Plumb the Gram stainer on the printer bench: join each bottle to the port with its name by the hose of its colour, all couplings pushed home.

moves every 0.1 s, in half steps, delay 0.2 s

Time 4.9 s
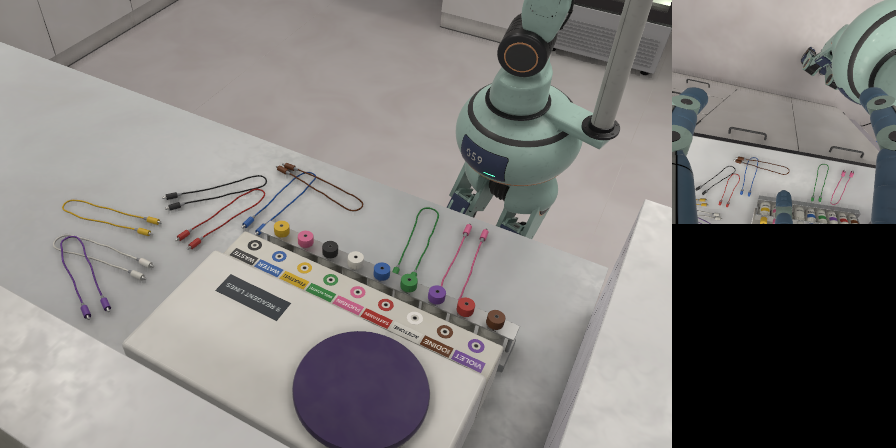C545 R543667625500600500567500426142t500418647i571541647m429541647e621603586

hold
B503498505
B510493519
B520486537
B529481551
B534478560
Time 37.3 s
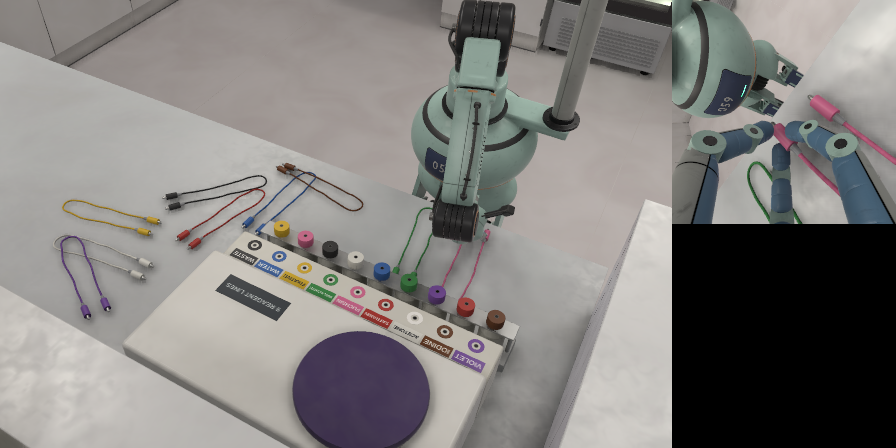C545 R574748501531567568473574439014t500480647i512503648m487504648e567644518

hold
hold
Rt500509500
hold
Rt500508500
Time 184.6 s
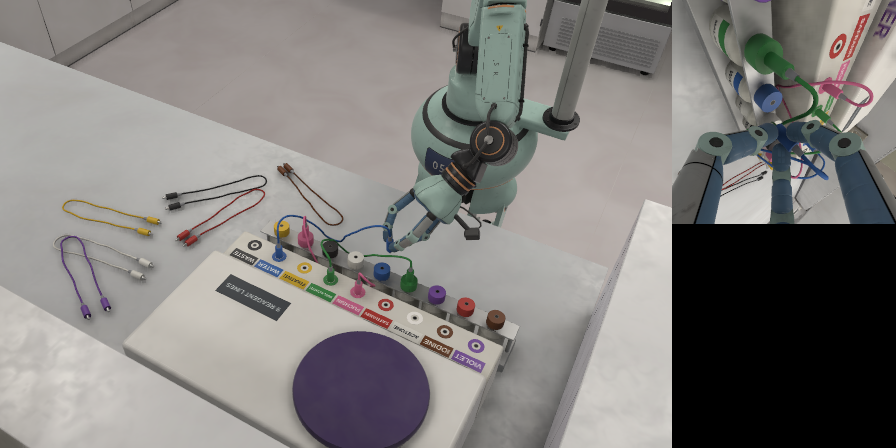C545 R527719457433570474435428475011t500485646i512504647m488504646e577619540

R487514485
R487506485
R491502489
R496500496
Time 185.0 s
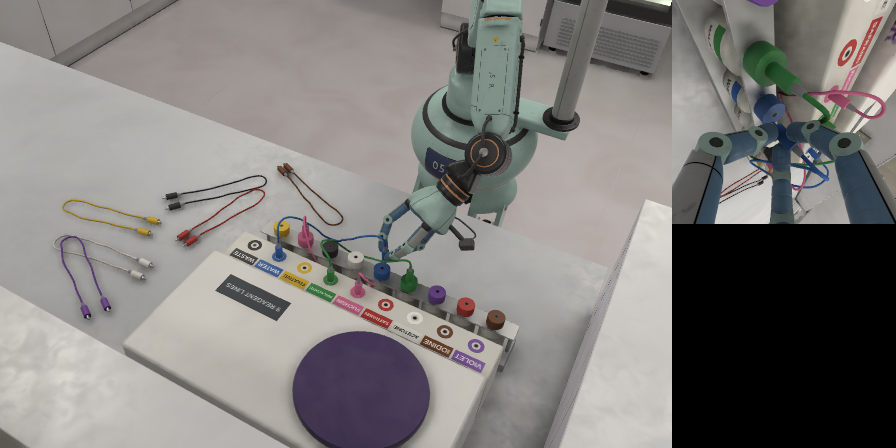C545 R525723454433570474435428474011t500485646i512504647m488504646e576622537

hold
hold
R500500500499500501500
R500502497497500506500
R501502496497500509500
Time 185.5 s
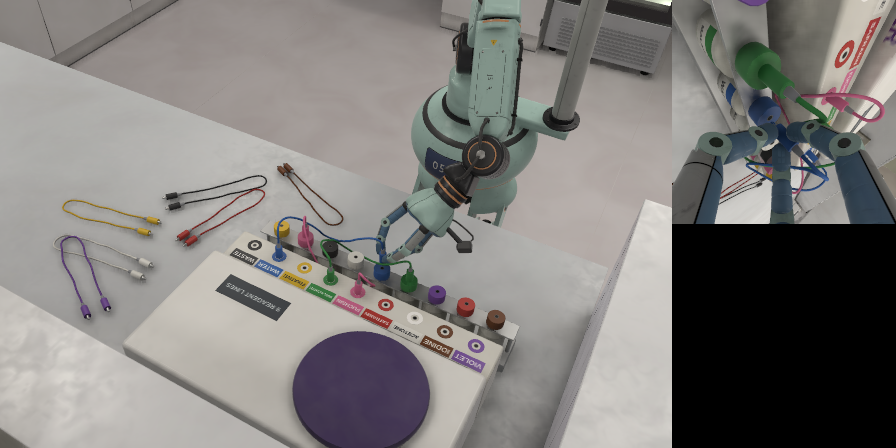C545 R524723454434570474435428474011t500485646i512504647m488504646e575623536

R503502497
R503504500
hold
R499504501
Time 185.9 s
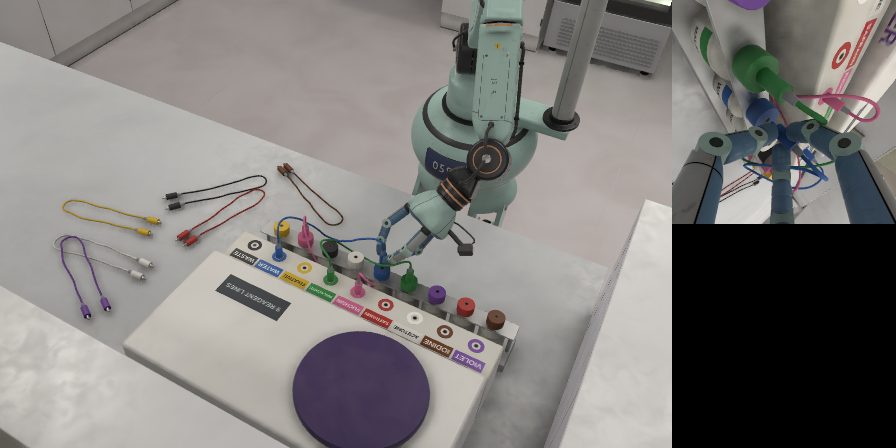C545 R524723453431567472438425476011t500485646i512504647m488504646e576623535

R500506500
R500506500
R500504500
R500504500
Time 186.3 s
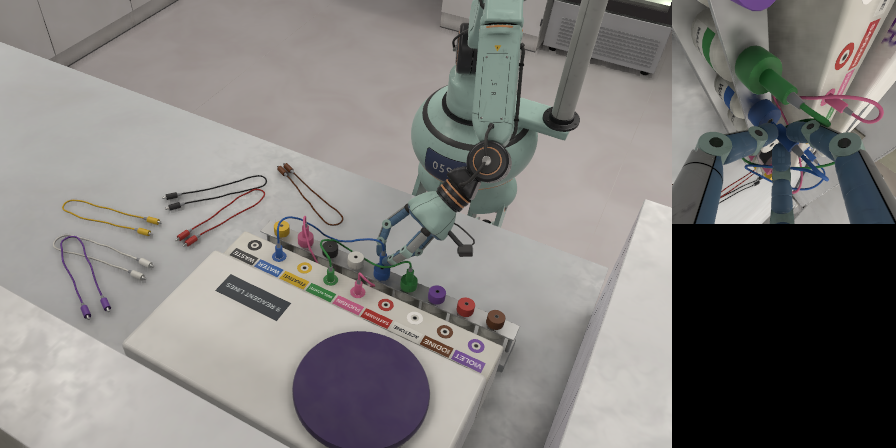C545 R524724453431567472438425476011t500485646i512504647m488504646e576624534

R500506500
R500506500
R500506500
hold
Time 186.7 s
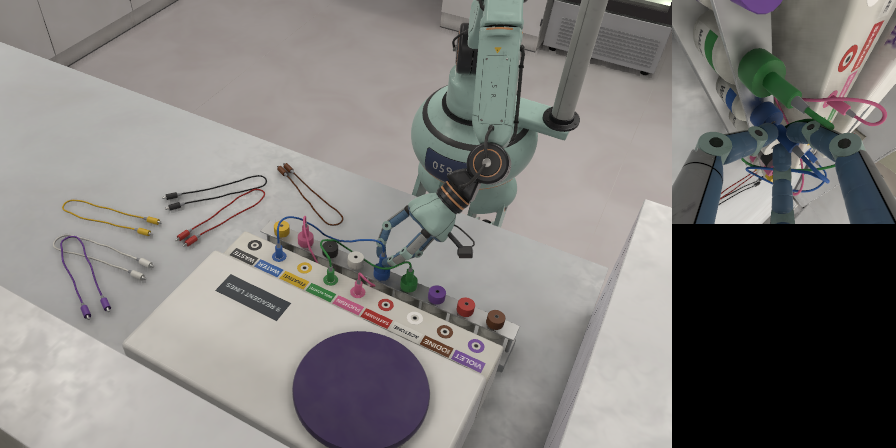C545 R524725453431567472438425476011t500485646i512505647m488505646e576624534

R499504499
hold
hold
Ri506503500m494503500
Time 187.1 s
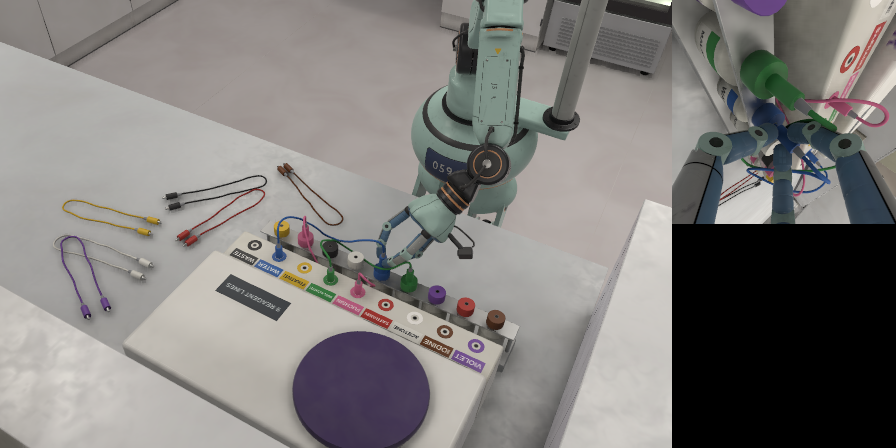C545 R524726453431567472438425476011t500485646i512506647m488505646e576624533

hold
Ri506503499m494503499
Ri505503500m495503500
Ri502502500m499502500
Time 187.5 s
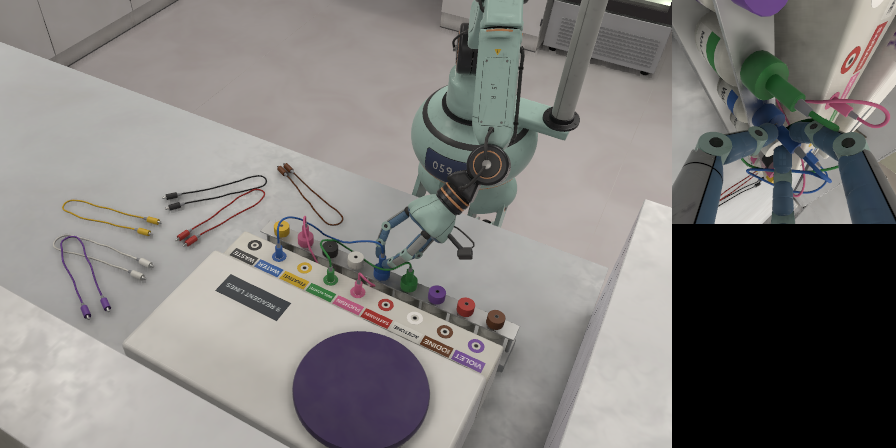C545 R524726453431567472438425476016t500485646i515507646m485507646e576625533

R500500500i500501501m501501501
hold
hold
Ri499500500
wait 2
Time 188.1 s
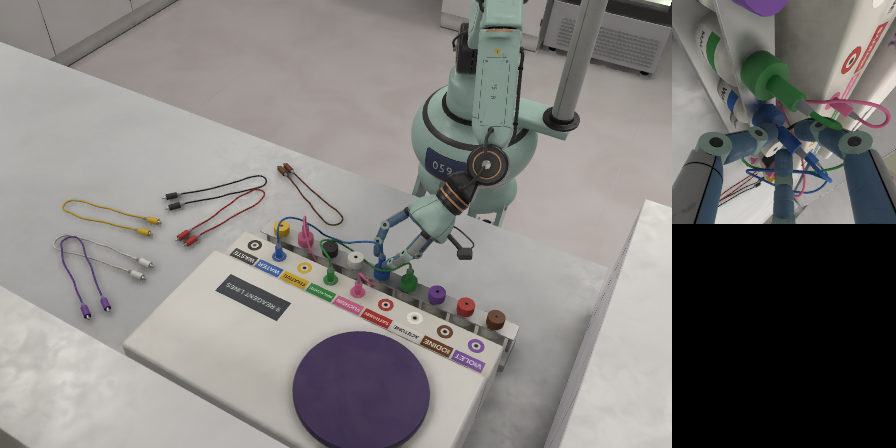C545 R524726453431567472438425476020t500485647i517510647m483509647e575625533

R497494500503500494500t500495500i501501500m500501500
R494486500507500487500
R493482499507500482500
R493482499507500482500
R497490500503500489500
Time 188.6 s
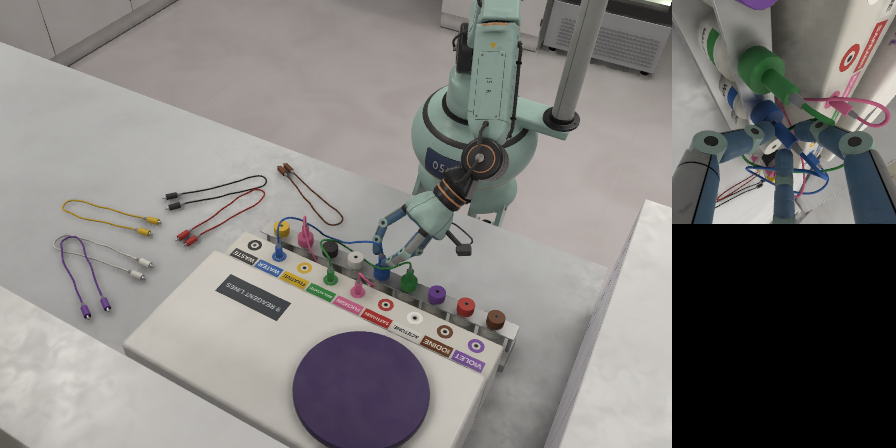C545 R524724453435572474433430473023t500481647i517510646m483510647e575624535

R500496500501500496500
hold
hold
Ri494496501m505496501
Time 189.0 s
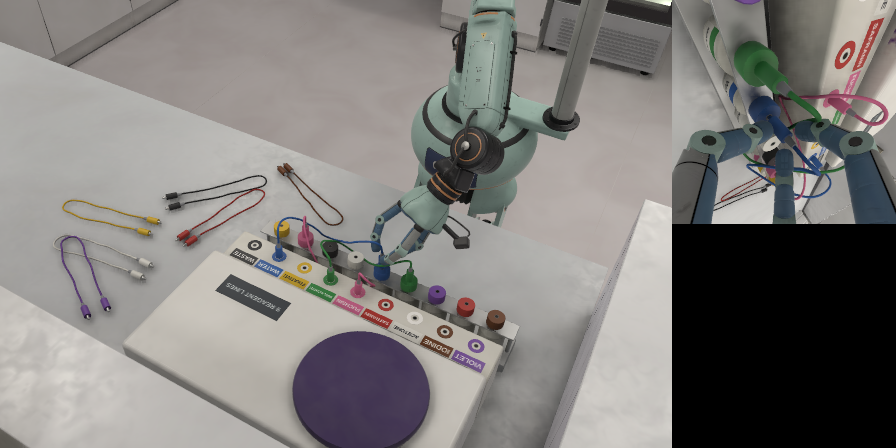C545 R523722453440577476429436472024t500480647i517510646m483510647e573622537

Ri491494497m510494497
Ri490494496m510494496
Ri489493494m512493494
Ri489494494m511494493
Ri489495494m512494492
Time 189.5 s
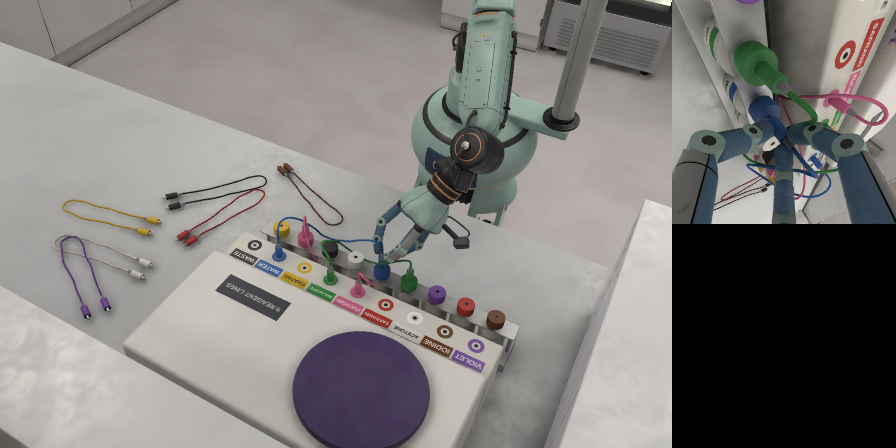C545 R523722453440577476429436472013t500480647i511506645m490506646e573622537

Rm512496493
Ri489498495m512498494
hold
hold
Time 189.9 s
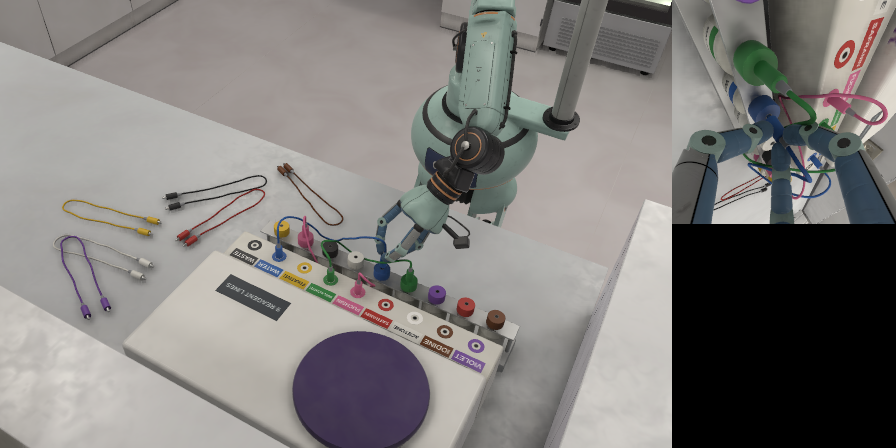C545 R523722453440577476429436472010t500480646i509502644m491502643e573622537

R499502499
R497504497
hold
R499506499
R499508499
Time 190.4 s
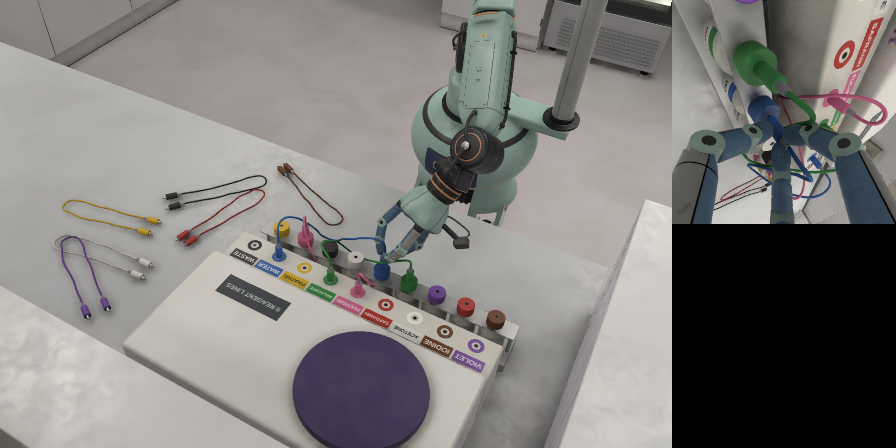C545 R523722453440577476429436472010t500480646i509503644m491502644e573622537

R500510497
R499510499
R499512499
R499514499
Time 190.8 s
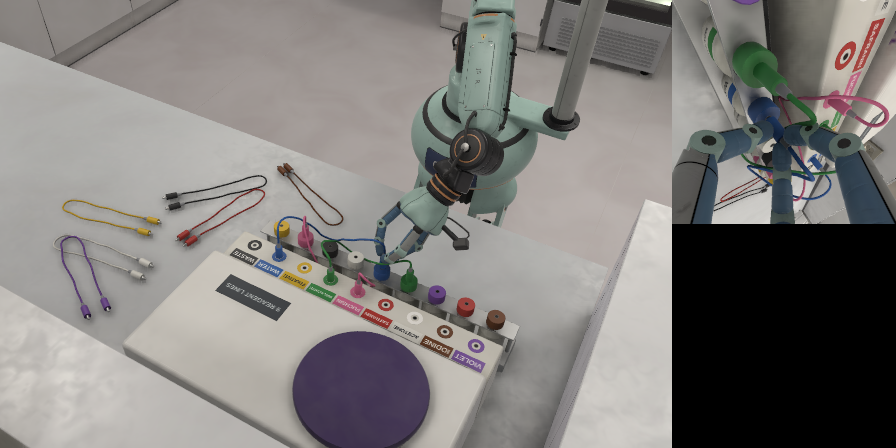C545 R523723453440577476429436472010t500480646i509503644m491503644e573623536

R497514500
R497516500m509496495
R499514499
R500514500
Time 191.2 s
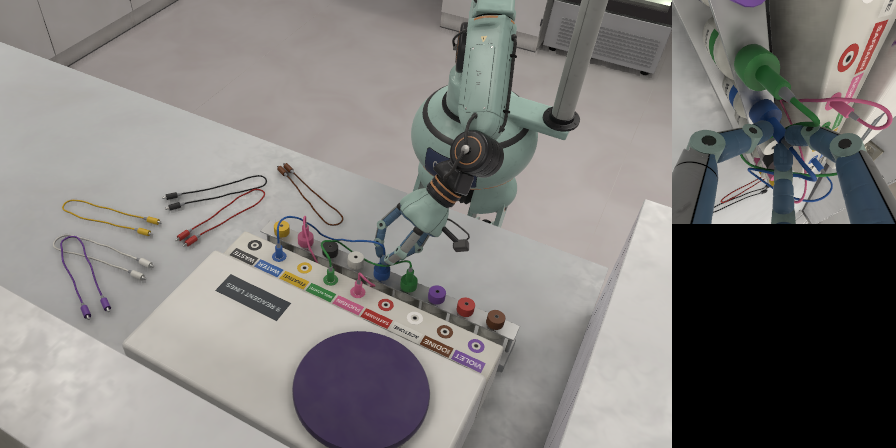C545 R523724453440576476429436472011t500480646i510504644m492504644e573623536

R500514500m510496495
hold
hold
hold
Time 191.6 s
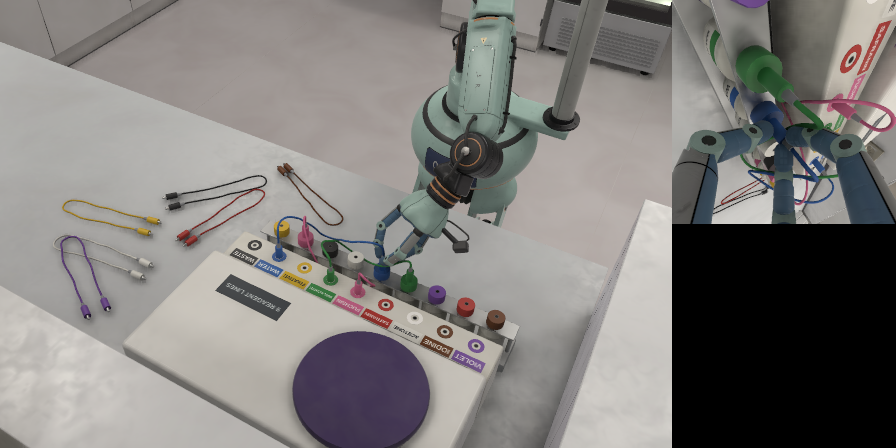C545 R523725453440576476429435472011t500480646i509506645m491505644e573623535

R499506499
R500500500
R500496500
R500492500
R500490500
R500490500
